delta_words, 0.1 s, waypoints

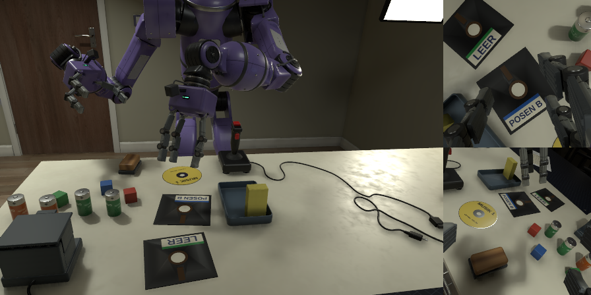R -337 245 899, 69 43 -58, -58 -14 -80, 128. L -85 310 667, -17 90 -41, -92 1 40, 61. Camera 450, 1 39 92, 100 -3 0

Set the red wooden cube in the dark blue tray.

R right 0 open 1 L left 88 down 19 away 24 cw 16
